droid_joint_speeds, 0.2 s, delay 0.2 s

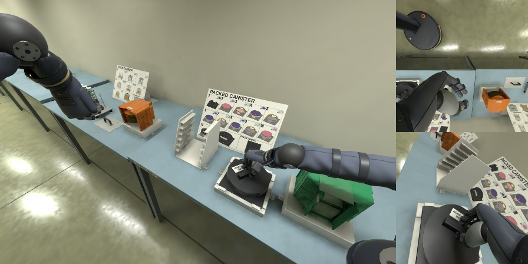R joints 60 87 -80 126 49 -46 50, 447 -342 93, 1 2 -100, 99 10 1, 13, tips 14 34 124, 21 60 125, 4 62 124, -13 62 121, -28 60 109. L joints 108 39 -82 94 -94 89 46, 624 163 397, 89 -16 -42, 42 -7 91, 11, tips 14 -34 124, 23 -60 126, 6 -60 125, -10 -41 66, -22 -40 59. Torso joints 735. Base. Head -17 38. Camera 133 -26 610, 75 -23 -62, -29 -96 0

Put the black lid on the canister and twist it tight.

[0.53, -0.17, -0.52, 0.11, -0.26, -0.62, 0.90, 1.00, 0.000, 0.000, 0.000, 0.000, 0.000, 0.000, 0.000, 0.000, 0.000, 0.000, 0.000, 0.000, 0.000, 0.000, 0.000, 0.01, 0.00, 0.01, -0.01, 0.01, 0.01, 0.00, 0.88, 0.000, 0.000, 0.000, 0.000, 0.000, 0.000, 0.000, 0.000, 0.000, 0.000, 0.000, 0.000, 0.000, 0.000, 0.000, -0.007, 0.000, 0.000, 0.00, 0.00, 0.00]
